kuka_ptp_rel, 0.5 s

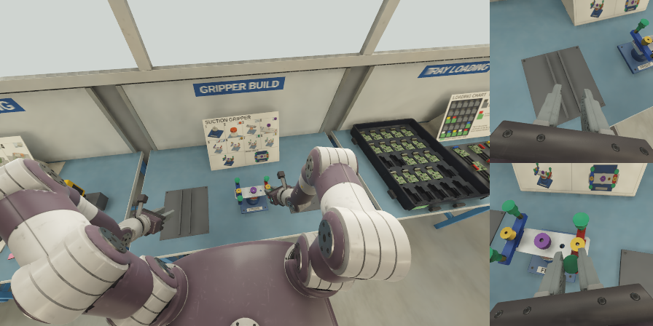R joints 14 0 91 86 143 39 3, 404 -187 143, 62 23 -75, 34 -94 0, 23. L joints 42 12 55 118 -66 -43 173, 341 256 200, 58 -31 -75, -48 -88 -1, 32. Torso joints 911. Base. Camera 14 -10 899, 60 -9 -80, -15 -99 0

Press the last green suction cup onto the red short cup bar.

R: PTP_REL {A1 -0.27, A2 0.96, A3 -0.99, A4 0.97, A5 0.99, A6 0.77, A7 -0.94}
R: GRIP(0.0)
L: PTP_REL {A1 0.17, A2 0.52, A3 0.55, A4 -0.62, A5 0.26, A6 -0.20, A7 -0.59}
SET_torso({t1 3.4})
